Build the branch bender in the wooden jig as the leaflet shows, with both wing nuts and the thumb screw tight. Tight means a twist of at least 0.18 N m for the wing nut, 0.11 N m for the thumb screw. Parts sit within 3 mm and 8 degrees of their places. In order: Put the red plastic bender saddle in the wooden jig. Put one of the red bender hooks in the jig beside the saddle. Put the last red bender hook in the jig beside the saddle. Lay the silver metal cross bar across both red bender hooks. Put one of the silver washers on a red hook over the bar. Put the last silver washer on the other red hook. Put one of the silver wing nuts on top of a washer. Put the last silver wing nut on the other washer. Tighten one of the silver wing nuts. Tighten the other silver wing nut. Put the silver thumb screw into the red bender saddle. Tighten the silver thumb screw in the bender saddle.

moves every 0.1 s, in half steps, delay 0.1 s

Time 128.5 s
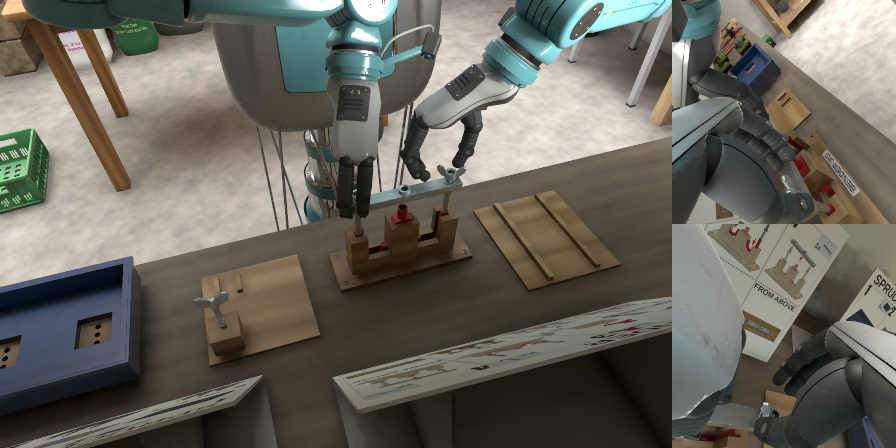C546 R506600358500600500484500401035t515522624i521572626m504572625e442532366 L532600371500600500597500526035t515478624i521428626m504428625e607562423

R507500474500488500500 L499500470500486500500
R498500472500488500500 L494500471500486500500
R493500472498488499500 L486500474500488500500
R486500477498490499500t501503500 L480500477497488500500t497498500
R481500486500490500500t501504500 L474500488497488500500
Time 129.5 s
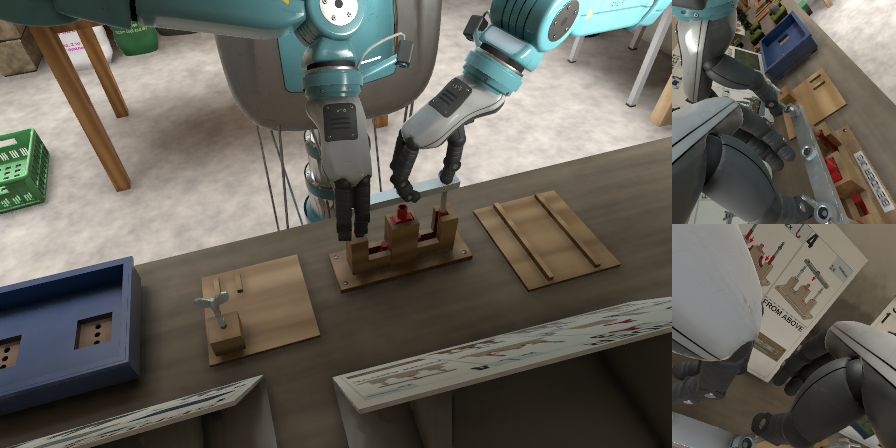C546 R500600352500600499506499400031t518526624i521572626m504572625e429531367 L524600365500600500587500549036t511479625i521428626m504428625e602563419

R492502527502488501500t495498500 L498502527500486500500t505495499
R499502528500488500500t496496501e494492500 L507500528502486501500t506497500
R507502528500488500500t496494501 L517502526502488501500t507499500e524496521
R516500527500488500500t498493501 L527502518500488500500t505502501
R525500520500490500500t500494501 L530500508500486500500t502504501
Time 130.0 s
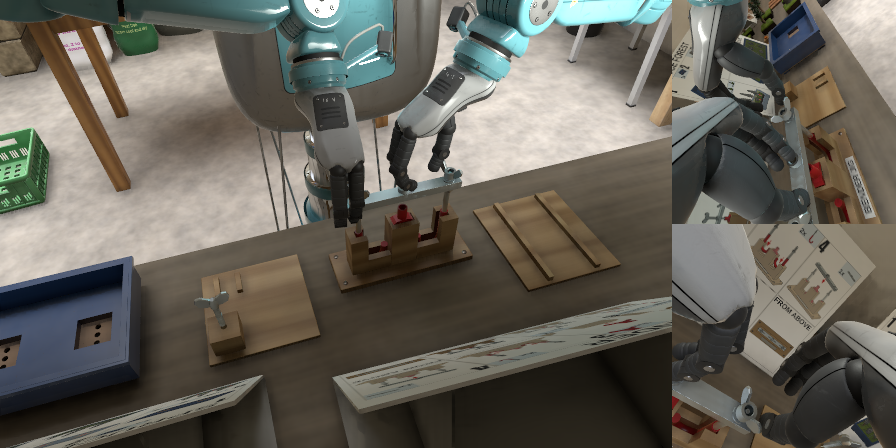C546 R501600358500600500517500401032t512524624i521572626m504572625e428530367 L527600371500600500581500559030t517473623i521428626m504428625e607563423

R529502512500490500500t502494501 L531502501500486500500t500505501
R530502502500488500500 L529502491500486500500t499506501
R528500495500488500500t504496500 L527502481501488498500t498506501
R526500488500488500500t505498500 L521500476501488498500t497505501
R524500481500490500500t505500500 L514500472500488500500t496505500
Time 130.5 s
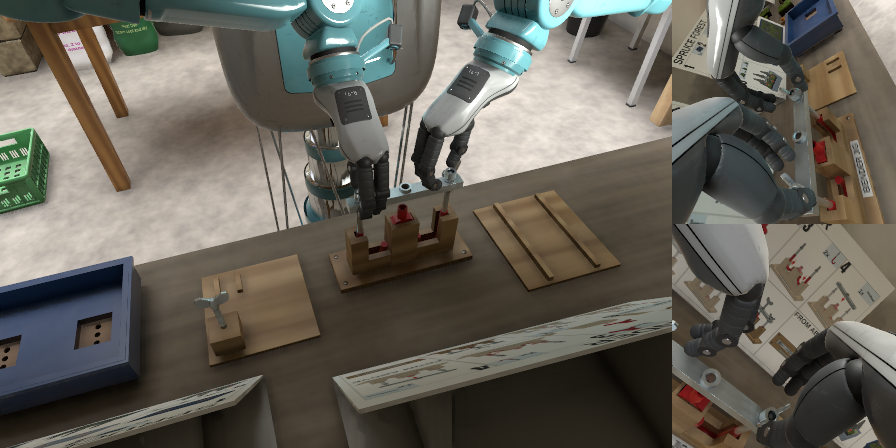C546 R507600359500600500526500403039t512518625i521572626m504572625e433531366 L533600369500600500574499567034t519477625i521428626m504428625e609562426

R515498476500490500500t505502500 L505500470499488502500t495503500
R507498474500488500500t505504500 L498500469500486500500
R498500472498488499500t504506499 L488500474498486499500t495499499
R491500474498490499500t502507499 L480500480498488499500t496497499
R484502478500490500500t500509499e476494503 L478500486500488500500t497495499
